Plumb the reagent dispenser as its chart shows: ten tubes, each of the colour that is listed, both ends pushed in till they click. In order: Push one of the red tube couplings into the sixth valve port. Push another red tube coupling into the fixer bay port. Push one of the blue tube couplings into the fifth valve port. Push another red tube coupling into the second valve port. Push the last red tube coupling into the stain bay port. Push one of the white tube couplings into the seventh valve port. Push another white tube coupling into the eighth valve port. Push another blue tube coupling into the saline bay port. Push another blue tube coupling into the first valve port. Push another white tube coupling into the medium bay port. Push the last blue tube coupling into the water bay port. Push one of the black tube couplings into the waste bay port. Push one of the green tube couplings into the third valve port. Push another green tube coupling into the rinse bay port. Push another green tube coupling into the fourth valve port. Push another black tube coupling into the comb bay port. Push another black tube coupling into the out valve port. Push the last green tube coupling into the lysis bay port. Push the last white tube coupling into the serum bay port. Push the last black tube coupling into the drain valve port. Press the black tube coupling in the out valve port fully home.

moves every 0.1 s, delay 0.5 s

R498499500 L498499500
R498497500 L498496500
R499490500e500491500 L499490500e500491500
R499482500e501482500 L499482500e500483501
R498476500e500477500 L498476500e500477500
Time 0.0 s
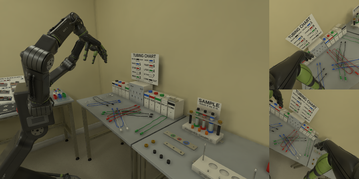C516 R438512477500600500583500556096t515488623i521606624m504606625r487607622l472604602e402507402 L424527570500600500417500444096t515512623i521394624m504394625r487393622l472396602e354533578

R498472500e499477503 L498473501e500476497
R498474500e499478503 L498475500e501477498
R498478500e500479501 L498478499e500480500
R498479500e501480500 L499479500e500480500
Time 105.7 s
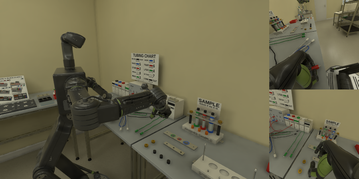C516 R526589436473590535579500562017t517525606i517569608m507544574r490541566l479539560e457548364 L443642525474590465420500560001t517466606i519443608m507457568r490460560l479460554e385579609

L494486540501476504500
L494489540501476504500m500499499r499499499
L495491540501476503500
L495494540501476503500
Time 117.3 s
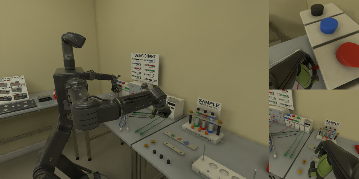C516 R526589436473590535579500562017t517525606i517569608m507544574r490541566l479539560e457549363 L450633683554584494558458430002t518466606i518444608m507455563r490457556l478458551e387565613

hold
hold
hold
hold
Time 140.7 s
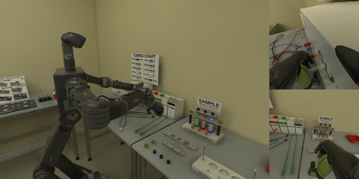C516 R525597462490590542598501522017t517525606i517569608m507544574r490541566l479539560e468550370 L504632615539590522563492423017t517475606i517430607m506457574r490460566l479461561e426576594

R496508538499523499500 L478477498500521500500e464486520
R496509537500523500500 L480480499500521500500e464487517
R496510536500523500500 L481482499501521501500
R497509535500522500500 L482483499501522500500
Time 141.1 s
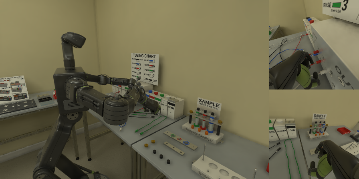C516 R524601478505590544599501488017t517525606i517569608m507544574r490541566l479539560e485555387 L495616613540589519557492418017t517475606i517430608m506457574r490459566l479461560e415571603

R497508534500520500500 L483484499500522500500
R497506526500514500500 L483486499500521500500
R497504517500507500500 L484486498501521500500
R499502507 L484487498501522500500
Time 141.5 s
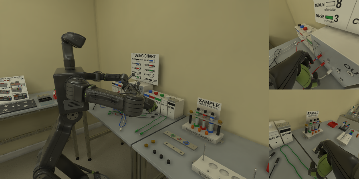C516 R524605495520590540589500455017t517525606i517569608m507544574r490541566l479539560e498560414 L486607612544590506528493404017t517475606i517430608m506457574r490459566l479461560e399565611

L485488498501522500500
L485489498500521499500
L485490499500521499500
L486491500501521500500
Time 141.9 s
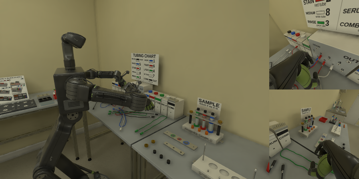C516 R523609508529590533575500434017t517525606i517569608m507544574r490541566l479539560e500565434 L479601612543590493496494400017t517475606i517430608m506457574r490459566l479461560e383560614

R499499499 L486492500501522500500
L486492499500522500500
L487492499500521499500
L487493499501521499500
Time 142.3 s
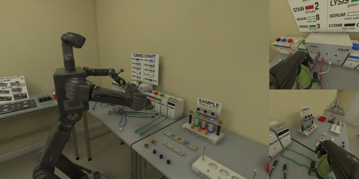C516 R523609509529590533575500433017t517525606i517569608m507544574r490541566l479539560e500565435 L473596611539590480464495407017t517475606i517430608m506457574r490459566l479461560e368555614

L487493499501522499500
L488494499500522500500
L488494500500522499500
L488495499501522499500
